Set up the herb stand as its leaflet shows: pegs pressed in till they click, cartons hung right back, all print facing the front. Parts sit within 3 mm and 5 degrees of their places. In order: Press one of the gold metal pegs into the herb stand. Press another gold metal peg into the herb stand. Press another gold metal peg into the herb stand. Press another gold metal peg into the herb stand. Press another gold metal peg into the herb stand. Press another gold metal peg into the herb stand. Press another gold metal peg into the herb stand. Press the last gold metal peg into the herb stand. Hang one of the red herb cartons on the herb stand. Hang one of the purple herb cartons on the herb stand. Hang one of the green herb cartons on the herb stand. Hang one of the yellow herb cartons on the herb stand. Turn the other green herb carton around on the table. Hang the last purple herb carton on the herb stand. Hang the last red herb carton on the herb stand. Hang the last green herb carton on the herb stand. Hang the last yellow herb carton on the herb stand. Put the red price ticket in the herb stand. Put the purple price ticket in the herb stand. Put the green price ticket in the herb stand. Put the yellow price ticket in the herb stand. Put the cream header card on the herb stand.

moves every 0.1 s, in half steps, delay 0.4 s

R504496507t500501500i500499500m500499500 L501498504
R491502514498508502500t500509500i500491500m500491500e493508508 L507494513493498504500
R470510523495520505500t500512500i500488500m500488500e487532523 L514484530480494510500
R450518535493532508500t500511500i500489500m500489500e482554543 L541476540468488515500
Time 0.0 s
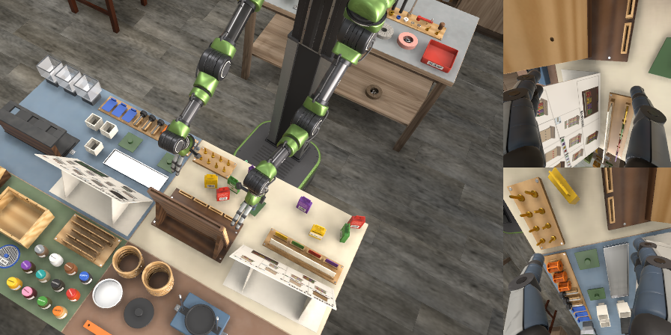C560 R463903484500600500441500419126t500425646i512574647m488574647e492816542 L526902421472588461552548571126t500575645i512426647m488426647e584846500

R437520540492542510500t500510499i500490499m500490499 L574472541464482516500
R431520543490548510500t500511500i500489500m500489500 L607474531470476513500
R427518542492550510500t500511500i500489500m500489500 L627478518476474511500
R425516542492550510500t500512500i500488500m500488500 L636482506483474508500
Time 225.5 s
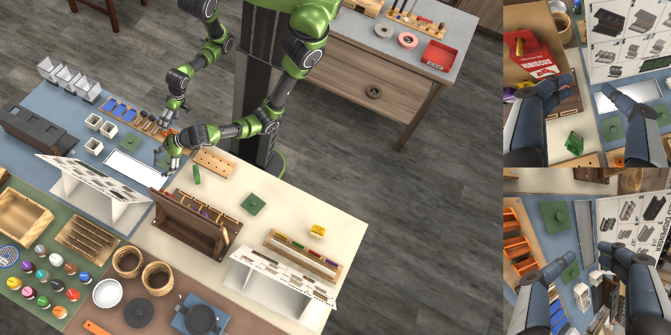C560 R438903524465568436467427441031t500475645i512523646m488524647e495867623 L441884462455577454430502572042t500530646i512471646m488471646e546872518

R472492503500508503500 L526500492503492500500
R442482501500518506500 L554504478504482501500
R407474502501528507500 L592506463507470501500
R387468505500534508500 L618510454507462501500
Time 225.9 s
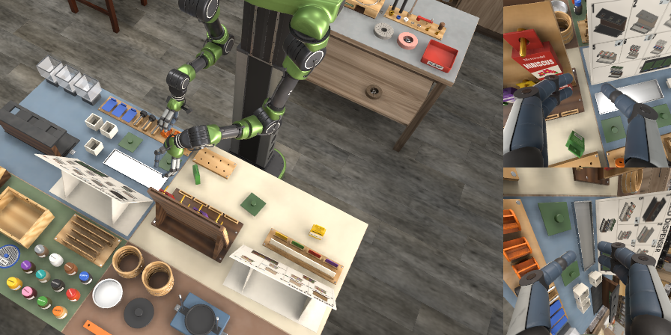C560 R439902524465568436467427441031t500475645i512523646m488524647e495867623 L441884461455577454430501572042t500530646i512471646m488471646e546872518

R374466514498538510500 L635510452510458502500
R370466524496538510500 L640512452510454502500
R370468535493538510500 L642512456510454502500
R371468543491536511500 L642514459508452500500
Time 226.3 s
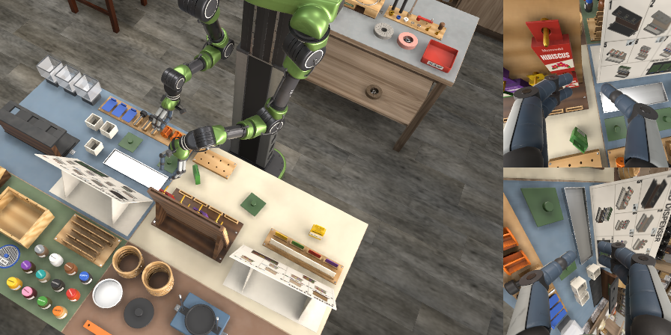C560 R429900524457567439463426444031t500475645i512523646m488524647e495869618 L450885458459578452424499565042t500530646i512471646m488471646e550873519

R374470548491536511500 L642514459508452500500
R375470553491534511500 L643516460508452500500
R375472555490534510500 L643516460508452500500
R375474555490534510500 L645518462510452502500
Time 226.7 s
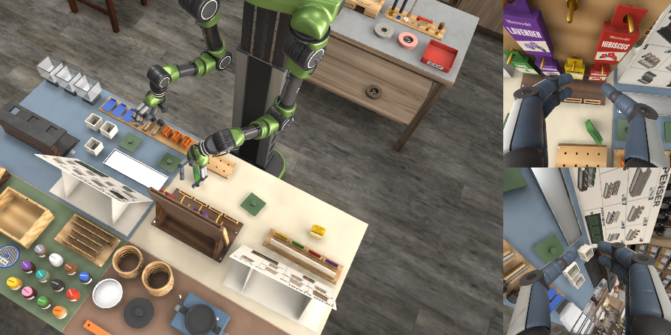C560 R408895527443563448456423454031t500475645i512523646m488524647e493873605 L472887450470580448410495544042t500530646i512471646m488471646e561876525

R378474555490534510500 L643518463510452502500
R384474553491532511500 L645518465511450500500
R398476547493528510500 L645518465510450499500
R416478537494522508500 L645518465510450499500
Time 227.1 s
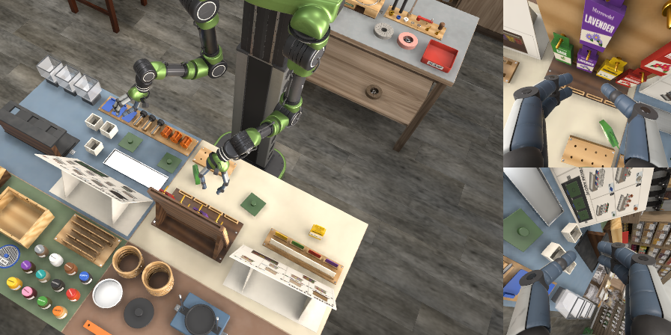C560 R388890535431558456453418467031t500475645i512523646m488524647e488875595 L495890444483583447402493520042t500530646i512471646m488471646e570877533

R446486525496514504500 L645516462508450500500
R473492512497508503500 L646516463508450500500
R491496506 L646516463508450500500
L646514463508450500500
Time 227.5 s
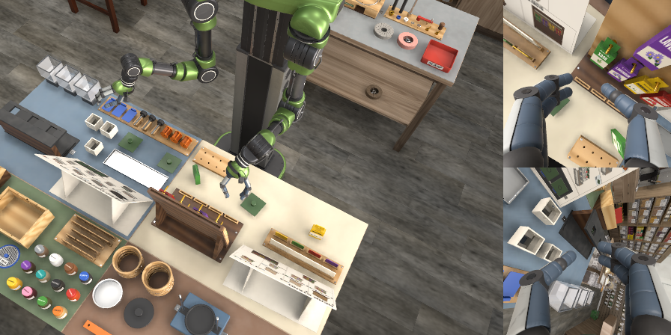C560 R369887543422552466453415479031t500475645i512523646m488524647e478877589 L518893439496586449401492493042t500530646i512471646m488471646e574877539

L646514463508452500500
L647514462508452500500
L647514462508452500500
L647514462508450500500
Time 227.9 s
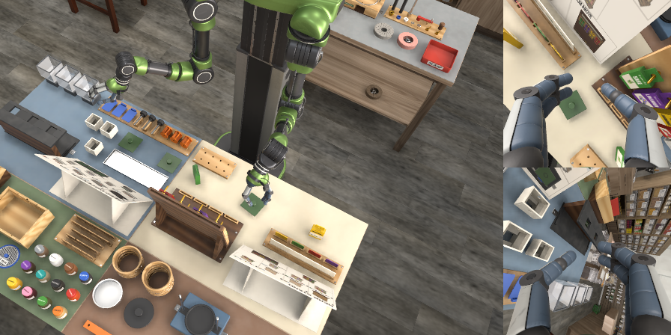C560 R363885545419550469453414482031t500475645i512523646m488524647e474877587 L541896433509589454406492466042t500530646i512471646m488471646e574876543

L647514465508450500500
L647516465508450500500
L645524467510450499500
L642530467508450500500
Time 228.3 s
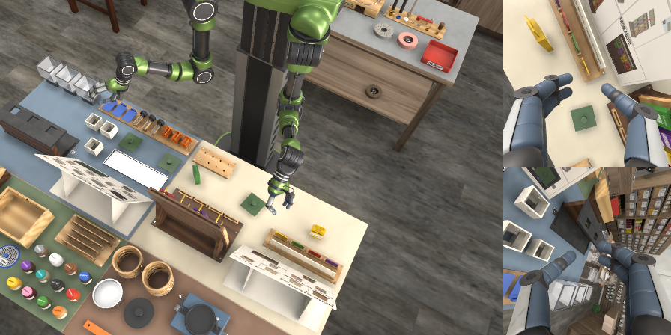C560 R363885545419550469453413482031t500475645i512523646m488524647e474877587 L564898428519591463418493443042t500530646i512471646m488471646e572876541

L628542470508452500500
L611550476508456500500
L578560482507466501500
L550562491504476501500
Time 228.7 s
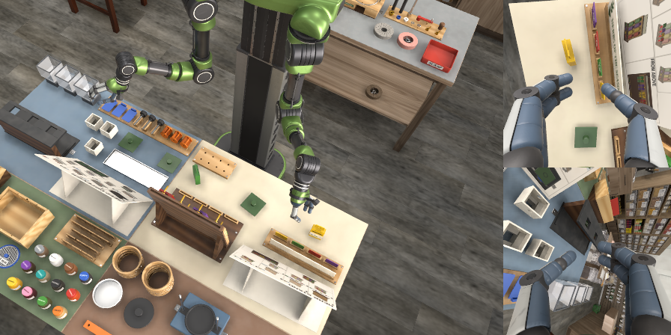C560 R364885545419550469453413482031t500475645i512523646m488524647e474877587 L587901423527593474437496422042t500530646i512471646m488471646e571877534

L524548496
L510528499
hold
L501504501
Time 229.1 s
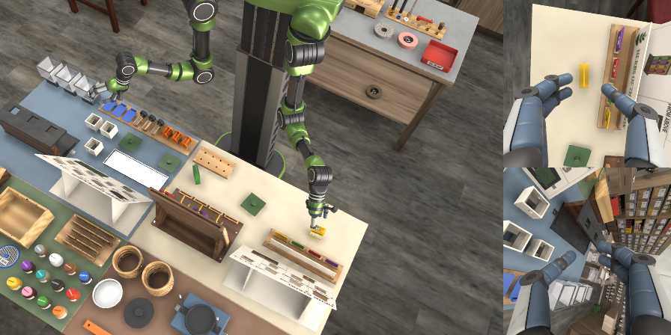C560 R364885544419550469453413482031t500475645i512523646m488524647e474877587 L604910420530594485456499410042t500530646i512471646m488471646e573876526

hold
hold
hold
L500508503501500499500
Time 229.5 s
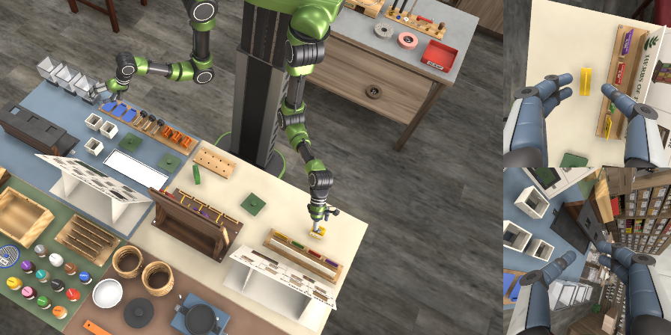C560 R364885545419550469453413482031t500475645i512523646m488524647e474877587 L606915419531594486460499408042t500530646i512471646m488471646e573876525

L501520504
L501538504501498499500
L501552504
L501564504
L500566503
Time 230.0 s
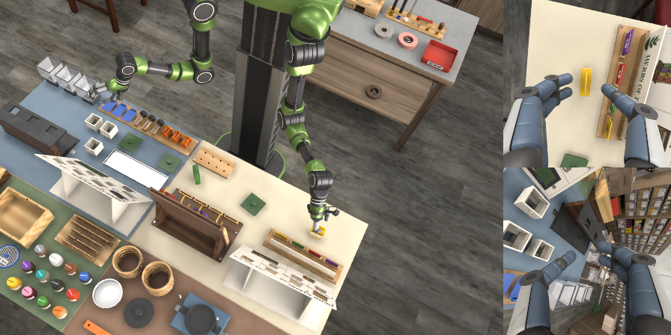C560 R364885545419550469453413482031t500475645i512523646m488524647e474877587 L606915419531594486460500408042t500530646i512471646m488471646e573876525

L500558503
L500544503
L501526501
hold
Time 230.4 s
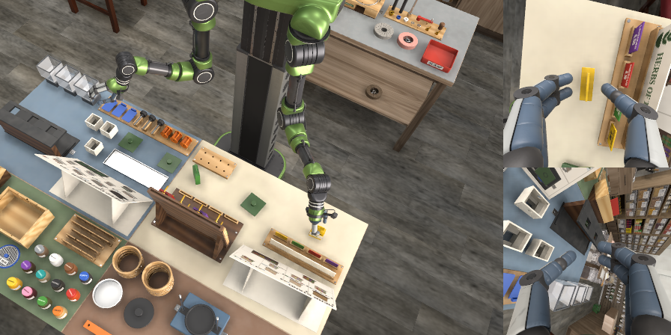C560 R364885545419550469453413482031t500475645i512523646m488524647e474877587 L606924420531594487461501408042t500530646i512471646m488471646e573876526

hold
Lt500495500i500504500m500504500
Lt500488500i500511500m500512500
Lt500488500i500511500
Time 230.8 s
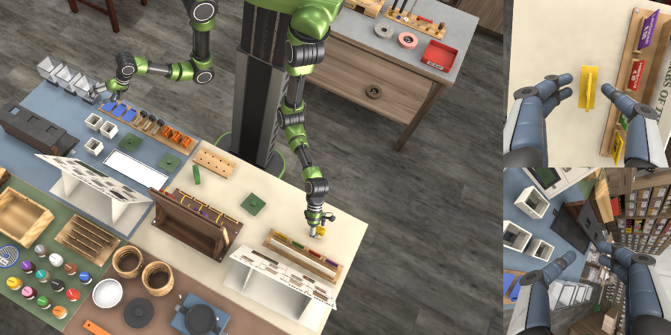C560 R364885545419550469453413482031t500475645i512523646m488524647e474877587 L606931420531594487461501408042t500530646i512471646m488471646e573877527

Lt500489500i500512500m500512500
Lt500494500i500505500m500505500
Lt500498499i500501500m500501500
Lt500494497i500502498m500503498
